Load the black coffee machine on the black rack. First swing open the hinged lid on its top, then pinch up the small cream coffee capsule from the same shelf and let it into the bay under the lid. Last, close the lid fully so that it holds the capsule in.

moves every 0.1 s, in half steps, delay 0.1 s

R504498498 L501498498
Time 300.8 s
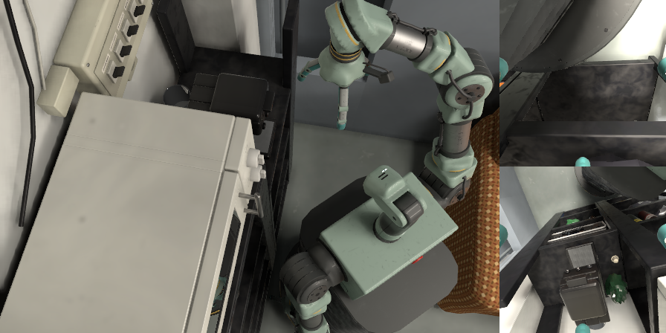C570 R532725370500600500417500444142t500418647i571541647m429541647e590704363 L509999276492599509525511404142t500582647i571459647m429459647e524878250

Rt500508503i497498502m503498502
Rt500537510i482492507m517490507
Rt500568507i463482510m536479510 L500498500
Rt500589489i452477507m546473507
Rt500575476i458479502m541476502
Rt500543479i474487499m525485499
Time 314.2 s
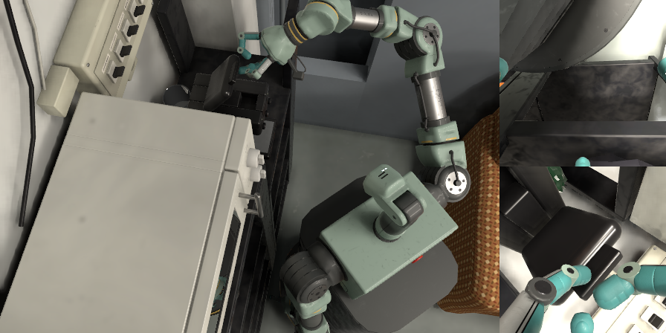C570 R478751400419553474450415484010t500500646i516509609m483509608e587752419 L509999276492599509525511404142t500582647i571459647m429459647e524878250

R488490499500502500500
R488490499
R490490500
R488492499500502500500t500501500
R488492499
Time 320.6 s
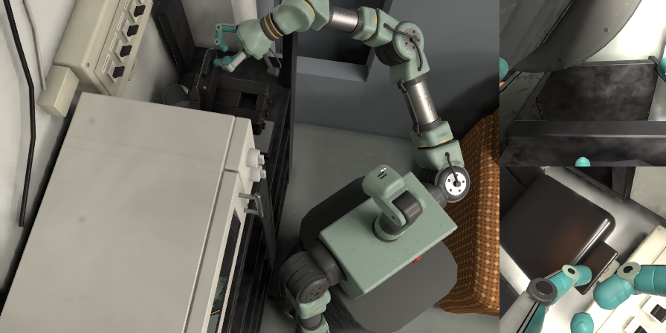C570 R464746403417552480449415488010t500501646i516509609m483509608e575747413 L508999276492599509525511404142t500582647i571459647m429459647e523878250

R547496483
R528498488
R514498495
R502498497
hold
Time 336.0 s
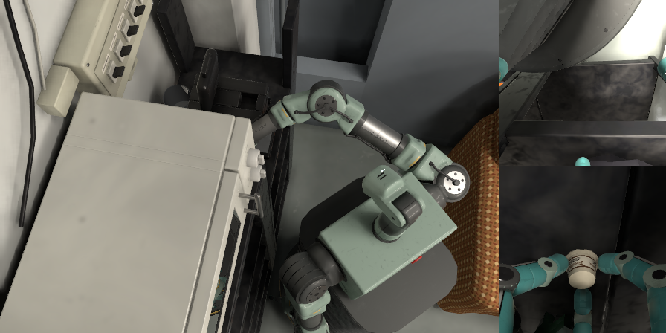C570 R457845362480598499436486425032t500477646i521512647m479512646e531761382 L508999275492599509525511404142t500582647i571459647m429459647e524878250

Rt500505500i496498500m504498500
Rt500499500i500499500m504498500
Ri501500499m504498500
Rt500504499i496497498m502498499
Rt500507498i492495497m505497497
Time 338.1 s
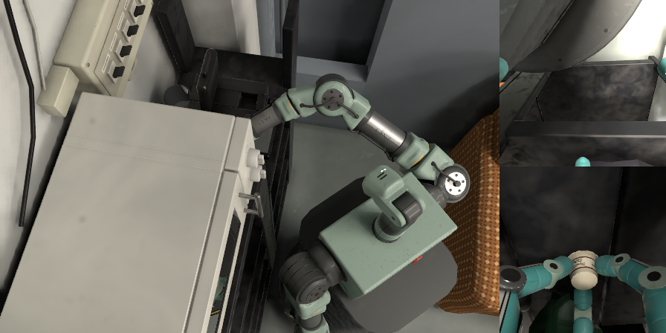C570 R458836363479598498436484425023t500481647i518511647m484509646e534756383 L509999275492599509525511404142t500582647i571459647m429459647e524878250

R510478503
R508482503499500502500
hold
hold
hold
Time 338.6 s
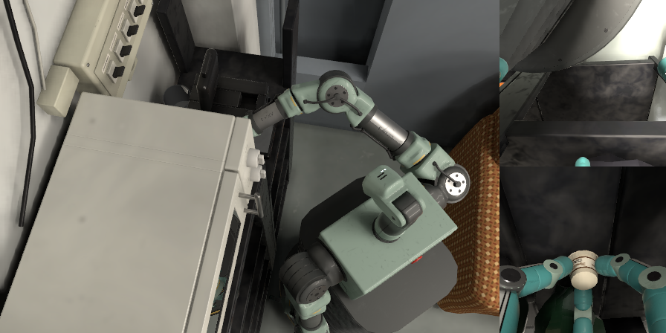C570 R459832364478598497436484425023t500481647i518511647m484509646e536754384 L509999275492599509525511404142t500582647i571459647m429459647e524878250

R504490498
R506484499
R508476499
R510474500i493496497m504499498
R510472500499500502500
R510470500
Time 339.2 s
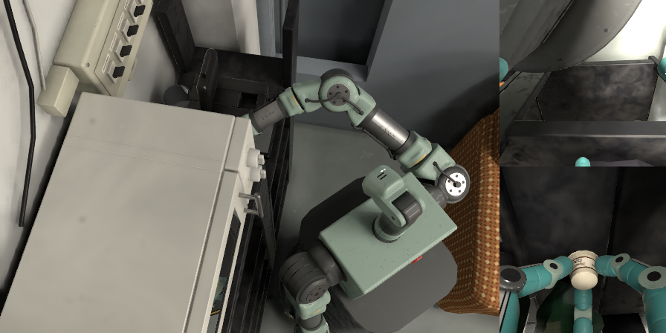C570 R459830364478598497436484425023t500481647i518511647m484509646e537752384 L508999275492599509525511404142t500582647i571459647m429459647e524878250

R512466501
R513462499
R513458499499498502500
R513456499
R514456501
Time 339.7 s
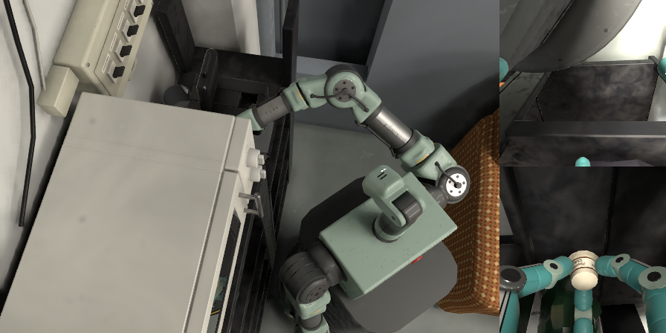C570 R461823364478597497436483425024t500481647i518512647m484510646e539748385 L509999276492599509525511404142t500582647i571459647m429459647e524878250

R516456502499500502500
R516454499
R516452499498500503500
R517452500496500502500
R516452502496500502500
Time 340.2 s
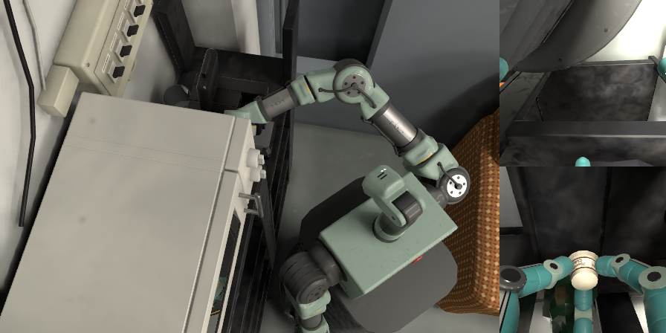C570 R463813364476597495437481425024t500481647i518512647m484510646e544743385 L509999276492599509525511404142t500582647i571459647m429459647e524878250

R518448503496500502500
R518446503496500502500
R520446500496500502500
R522446496496500502500
R521444498496500502500
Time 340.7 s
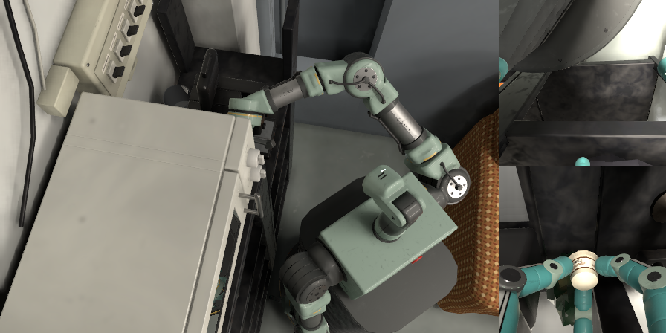C570 R466804365475597493437478425024t500481647i518512647m484510646e549738386 L509999276492599509525511404142t500582647i571459647m429459647e524878250

R522444501
R521444505499500502500
R521446508502500501500
R520446510503500502500
R520446510503500502500
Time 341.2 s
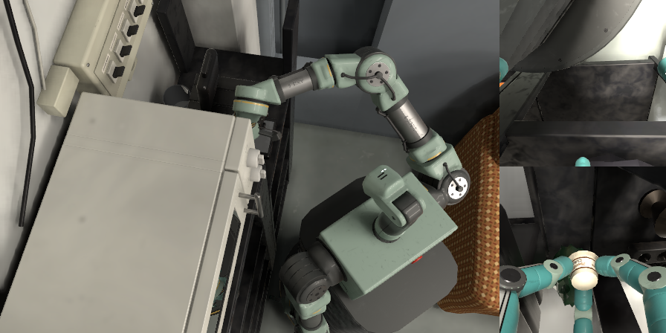C570 R470791365474596491437476426023t500481647i518512647m484510646e554733386 L509999275492599509525511404142t500582647i571459647m429459647e524878250

R519444511504500501500
R521444513506500499500
R519444514507500498500
R517446515507502498500
R515450521505502496500
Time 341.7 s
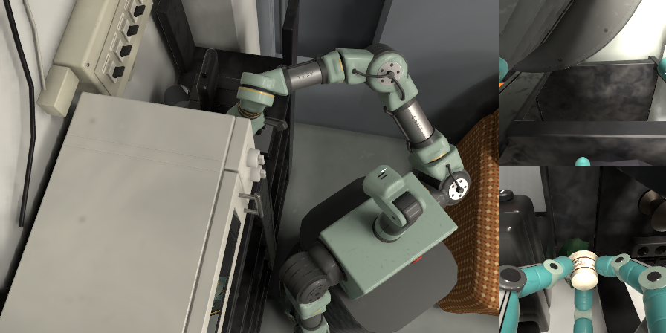C570 R474780368473596494438478425023t500481647i518512647m484510646e558727384 L509999276492599509525511404142t500582647i571459647m429459647e523878250

R514456525505500496500
R512464534502500497500
R512472538502500497500
R511480545501500496500
R512486548
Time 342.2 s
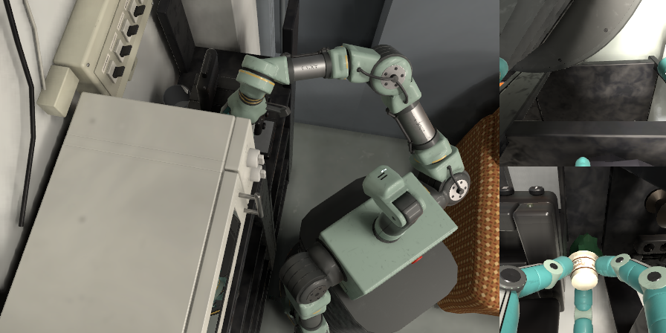C570 R476772373476597497437482425023t500481647i518512647m484510646e559725381 L509999275492599509525511404142t500582647i571459647m429459647e523878250

R512492548502500497500
R510498547502500497500
R510502544
R511506540501500498500
R509508536501502498500
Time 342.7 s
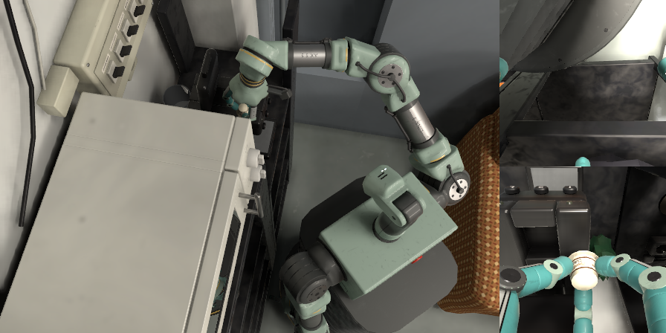C570 R477770384478598498436485424023t500481647i518512647m484510646e559726383 L509999276492599509525511404142t500582647i571459647m429459647e523878250

R508512533
R506512532502500497500
R506512529
R506512526
R506512522
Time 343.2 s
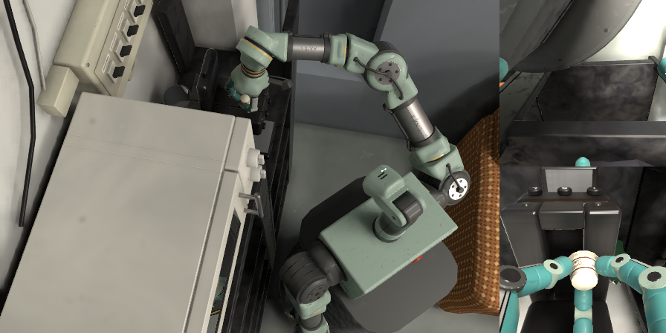C570 R478773392480598499436487425023t500481647i518512647m484510646e558729386 L509999276492599509525511404142t500582647i571459647m429459647e523878250

R507512520501500498500
R507510518
hold
hold
hold
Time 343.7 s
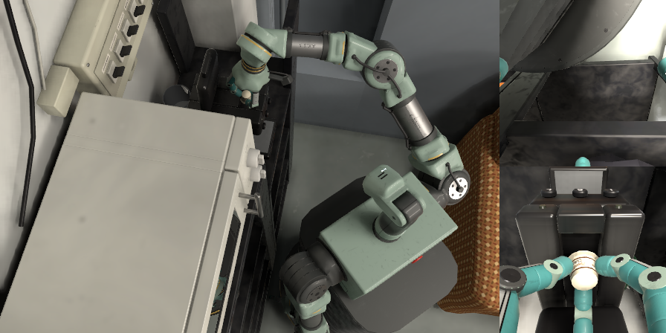C570 R479776397481598500436488424023t500481647i518512647m484510646e558730388 L509999276492599509525511404142t500582647i571459647m429459647e524878250

hold
R504500501
R503504502
R505508504
R504512501
R506512499
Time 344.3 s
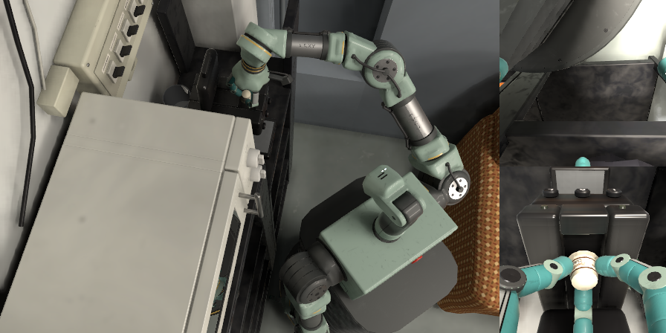C570 R479777397481598500436488424023t500481647i518512647m484510646e558731388 L509999275492599509525511404142t500582647i571459647m429459647e524878250

R504510498
R504508498
R504506498
R504506498
R503504500
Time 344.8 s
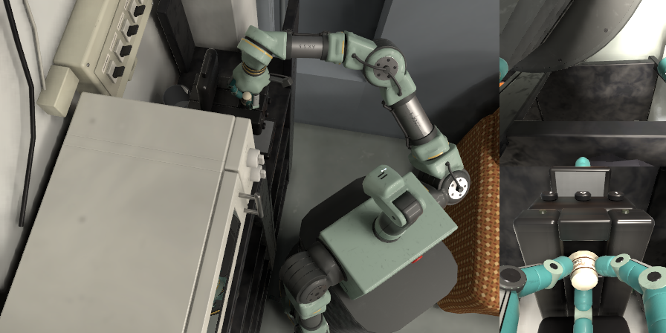C570 R479779397481598500436488424023t500481647i518512647m484510646e559731390 L509999276492599509525511404142t500582647i571459647m429459647e524878250

hold
R503500500
R504500498
R504502498
hold
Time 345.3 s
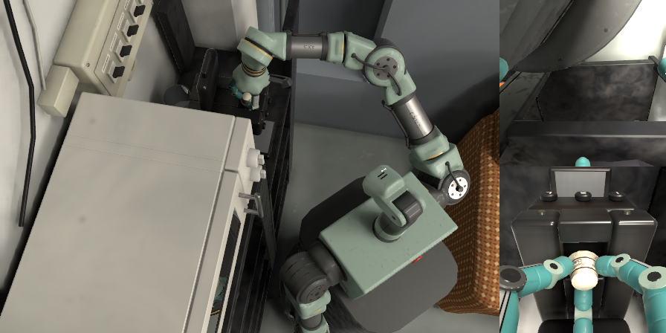C570 R479780397481598500436488424023t500481647i518512647m484510646e559732390 L509999276492599509525511404142t500582647i571459647m429459647e524878250

hold
hold
R504500498
hold
hold
R504498501t500503499i495496498m503499499
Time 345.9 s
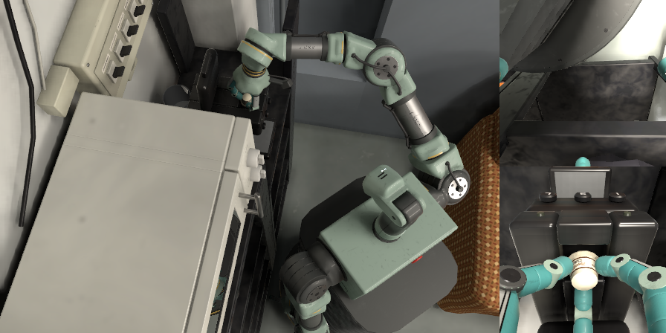C570 R479781397481598500436488424024t500481647i518512647m484510646e559732390 L509999276492599509525511404142t500582647i571459647m429459647e524878250

Rt500501500i498499500m501499500
Rt500499500i501500500m499500500
R504498498t500498500i502501500m498501500
Rt500497500i503502500m497502500
Rt500496500m497502500
Ri501501500
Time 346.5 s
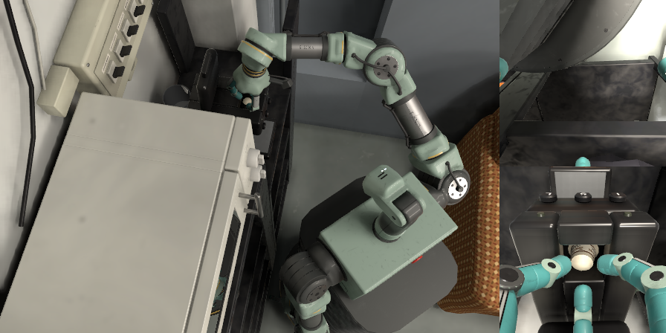C570 R479781397481598500436488424028t500479647i520513647m482511646e559732391 L509999276492599509525511404142t500582647i571459647m429459647e524878250

Rt500497500
hold
Rt500498500
hold
Rt500498501
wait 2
R506492499499500502500
R506484499500500503500t500494501i503502500m497502500
R508476499499500504500t500484500i511505499m489506500
R510470497501500506500t500480499i518509499m482510500
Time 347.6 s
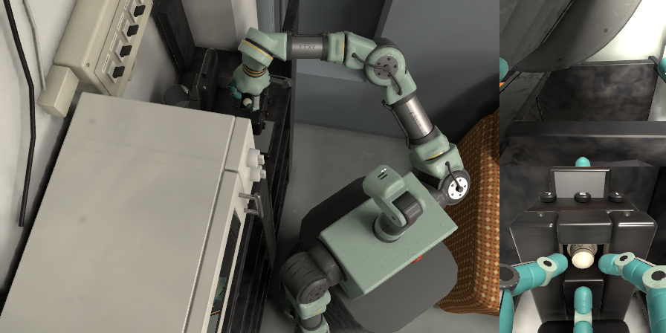C570 R479781397481598500436487424033t500475647i521514647m480512646e560732391 L509999275492599509525511404142t500582647i571459647m429459647e523878250

R510466497500500507500t500483499i517509499m482510500
R510462497501500508500t500491500i511506500
R508460499501500508500
R510458497502500511500
R511456498502500514500
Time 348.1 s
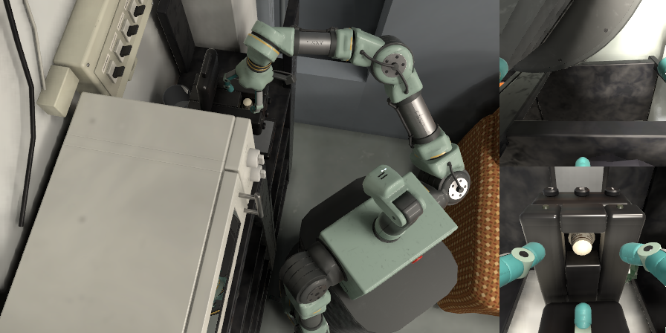C570 R480774397476597500437485424079t500452647i541524647m459524646e563729390 L509999276492599509525511404142t500582647i571459647m429459647e524878250

R512454497504500515500
R512450497503502517500
R512448497503502517500
R510446497504500518500
R507446498504500518500
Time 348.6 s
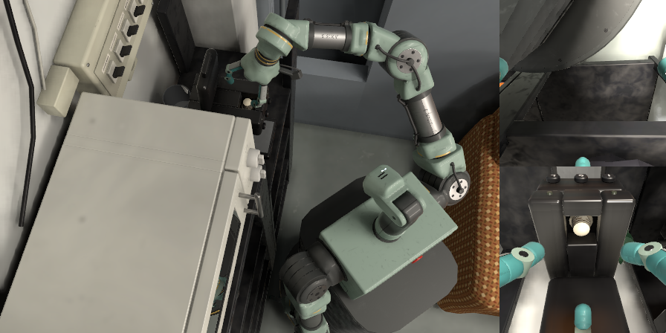C570 R481764397465594502438479424080t500452647i541524647m459524646e570725390 L509999276492599509525511404142t500582647i571459647m429459647e524878250

R501446498504500518500
R497446500501500518500
R490444500503500520500
R484446501504500518500
R478450499503500517500
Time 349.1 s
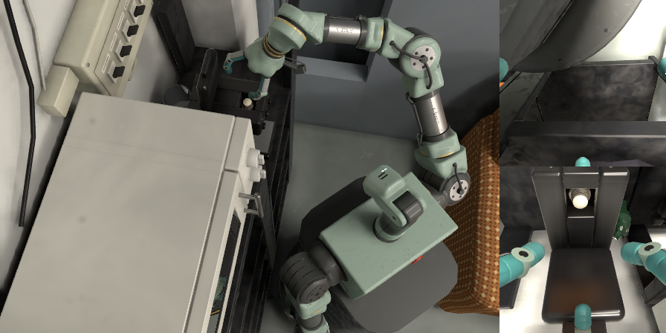C570 R481752397453588504441473424080t500452647i541524647m459524646e575722390 L509999276492599509525511404142t500582647i571459647m429459647e523878250

R473456500504500515500
R466464502502500514500
R459472505503500512500
R455482507502500511500
R455492507502500511500
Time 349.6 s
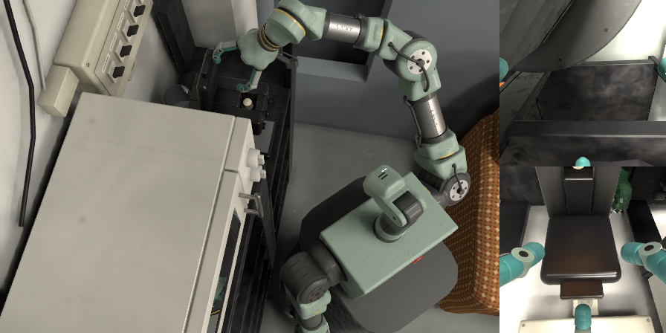C570 R474744398444582506445468423080t500452647i541524647m459524646e571722387 L509999276492599509525511404142t500582647i571459647m429459647e523878250

R460502508501500508500
R464510509502500507500
R473516507
R479522505
R489526502
